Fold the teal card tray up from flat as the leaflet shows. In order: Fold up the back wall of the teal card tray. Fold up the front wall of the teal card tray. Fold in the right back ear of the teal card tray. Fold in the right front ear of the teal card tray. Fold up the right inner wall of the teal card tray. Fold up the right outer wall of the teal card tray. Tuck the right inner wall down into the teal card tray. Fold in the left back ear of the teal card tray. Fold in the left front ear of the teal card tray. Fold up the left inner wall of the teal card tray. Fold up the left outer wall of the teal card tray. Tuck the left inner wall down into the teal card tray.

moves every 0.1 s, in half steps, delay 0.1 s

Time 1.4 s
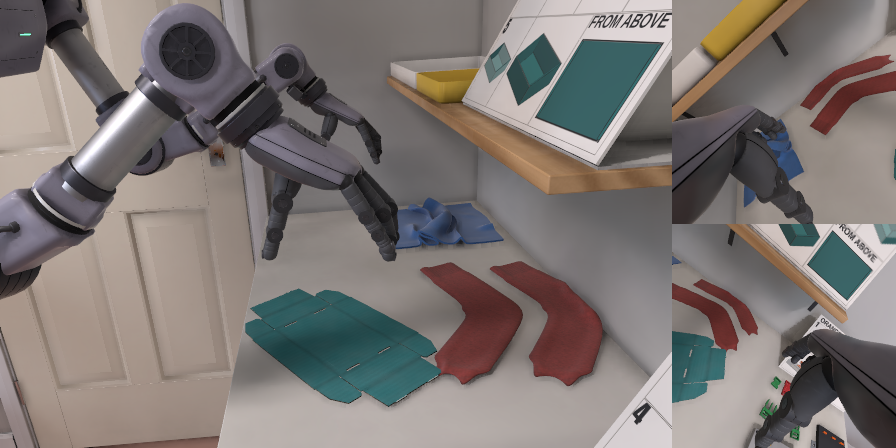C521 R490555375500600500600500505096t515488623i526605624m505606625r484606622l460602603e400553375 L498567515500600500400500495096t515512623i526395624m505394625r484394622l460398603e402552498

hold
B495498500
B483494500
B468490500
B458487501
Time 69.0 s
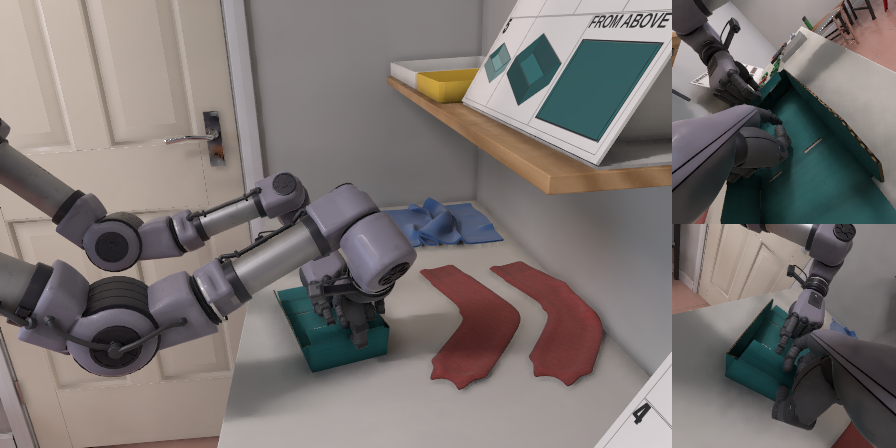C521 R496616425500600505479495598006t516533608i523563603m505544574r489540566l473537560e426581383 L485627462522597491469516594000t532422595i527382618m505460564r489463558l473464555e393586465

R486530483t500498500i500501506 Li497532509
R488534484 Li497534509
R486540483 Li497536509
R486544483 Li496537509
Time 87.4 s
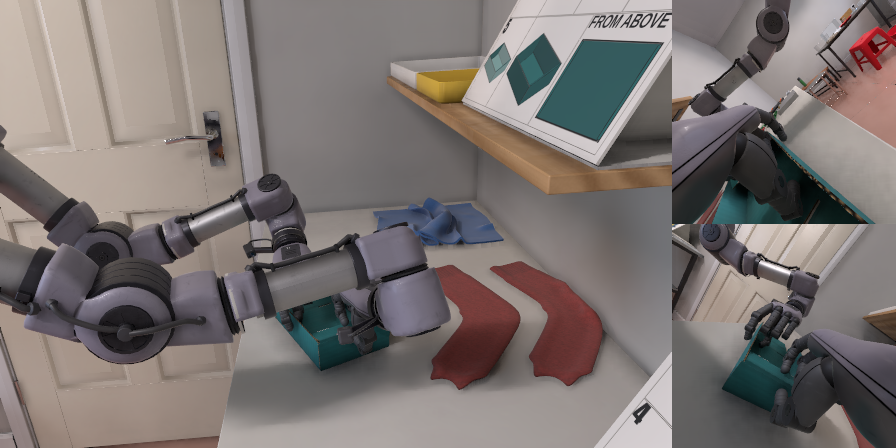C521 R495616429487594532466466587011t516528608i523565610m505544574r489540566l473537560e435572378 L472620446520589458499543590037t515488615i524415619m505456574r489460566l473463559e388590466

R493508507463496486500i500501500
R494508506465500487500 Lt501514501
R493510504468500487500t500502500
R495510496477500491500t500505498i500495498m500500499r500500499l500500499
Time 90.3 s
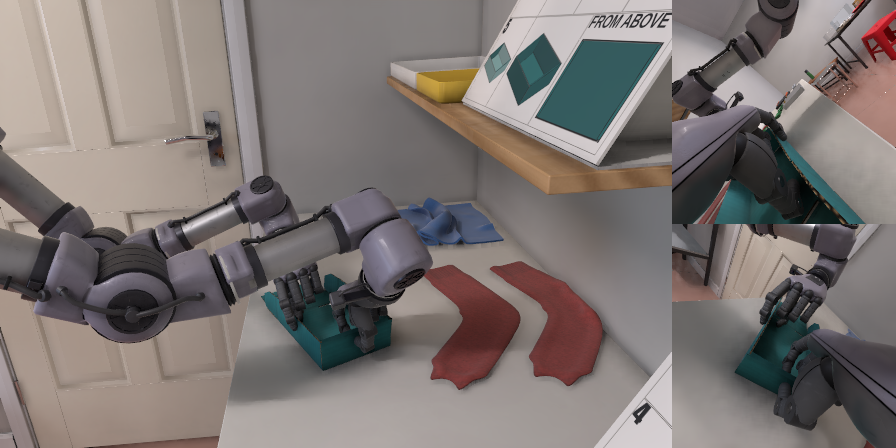C521 R497620428499600504462496592001t516536606i522558605m505546561r488543556l472540551e432571386 L473620447525588460492543590037t516487615i524415619m505456574r489460566l473463559e386592465

Li500501500
hold
hold
R496538491t501511496i499490498m500499502 Lt505516501
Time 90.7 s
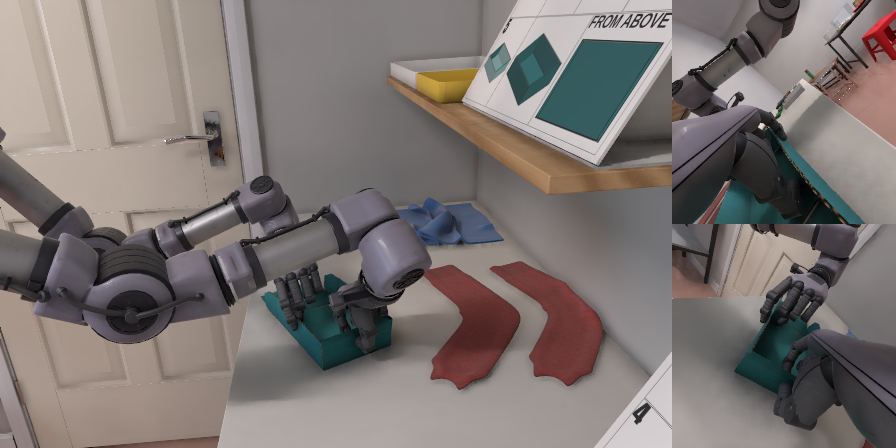C521 R497620428500600504462496592001t516536606i522558605m505546560r488543556l472540551e432572386 L473620447525588460492543590037t516488615i524415619m505456574r489460566l473463559e386592465

R498542489t501508497i499492499 Li500502501
R498544489t501506498i500494500
R499546487t501505499i500496501
Rt501504500i500497501
Rt500504500i500498501
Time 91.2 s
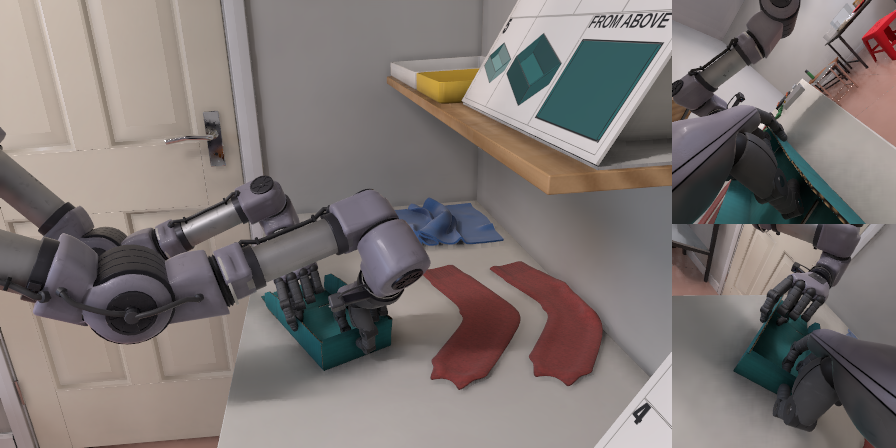C521 R497621428502600504461497592002t516534607i522557607m505545559r488543556l472540551e431572387 L473620447525588460492544590036t516487615i524415620m505456574r489460566l473463559e386592465

Rt500503500i500499500
Li500502499
Rm500500505
Rt500503499m500499505r500500501l500500501
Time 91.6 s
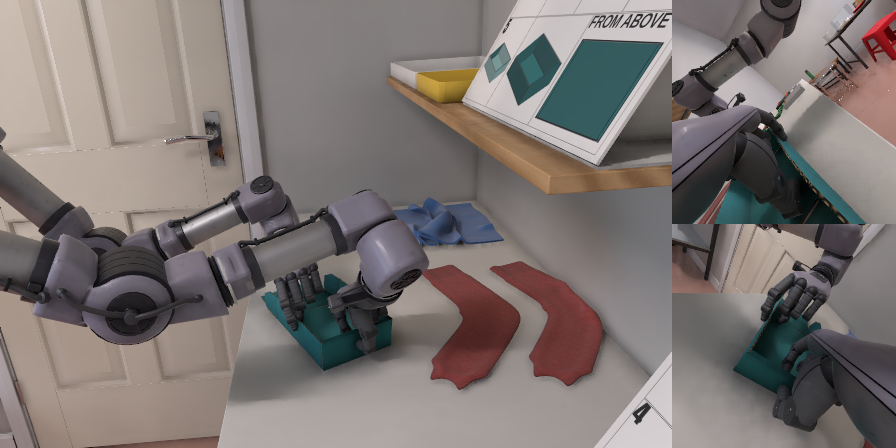C521 R497621428502600504461497592003t516533607i522557608m505545559r488543556l472540551e431572387 L473620447525588460492544590036t516487615i524415619m505456574r489460566l473463559e386592465

Rm500499506
hold
Rt500503500i500500501r500499501l500499501 Lt506516501
Rm500499507
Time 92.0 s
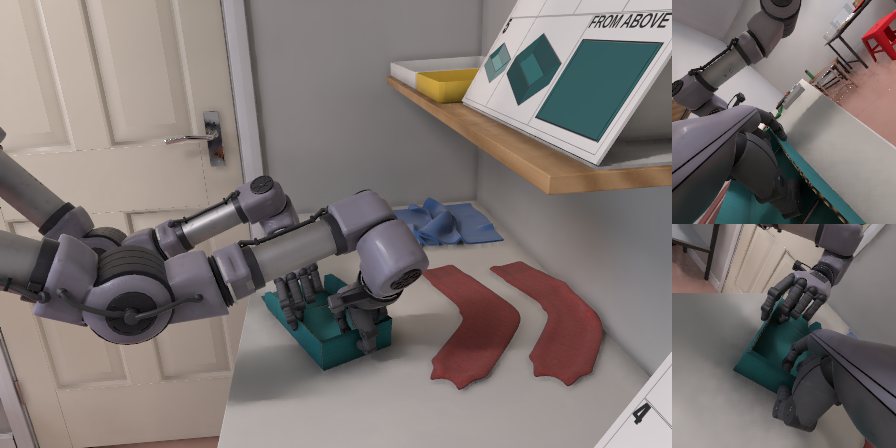C521 R497621428502600504461498592003t516533607i522557608m505545559r488542557l472540552e431572387 L473620447525588460492543590036t516487615i524415619m505456574r489460566l473463559e386592465

hold
Rr500500501
hold
Ri500499499l500500501
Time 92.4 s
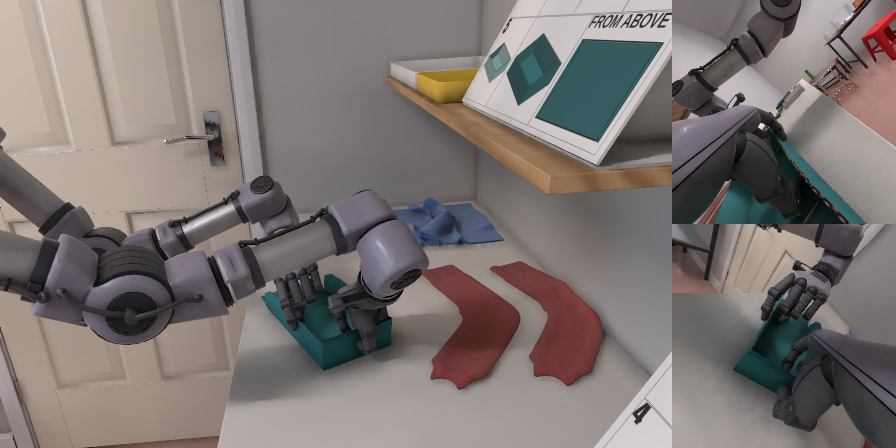C521 R497621428502600504461497592003t516533608i522558609m505545559r488542558l473539552e431572387 L473620447525588460492543590036t516487615i524415619m505456574r489460566l473463559e386592465

hold
hold
hold
R495530482t501504499i500498499m500499508 L491520501496504505500
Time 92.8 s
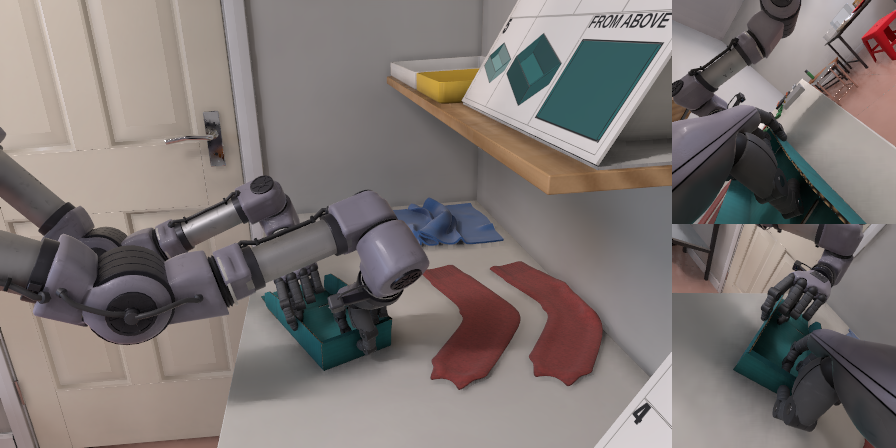C521 R497621428502600504461497592003t515533608i522558609m505545559r488542558l473539553e431572387 L473620447525588460492543590036t516487615i524415619m505456574r489460566l473463559e386592465

R495520482t501510496i499493496r500500501 L488520500496508505500
R495512484t502516492i499487492m500499506r500500499 L488520500497506502500
R494504487t502516492i499486492m500499504l500501499
R494504490t503516492i499488493m500499502r500501498l500501498
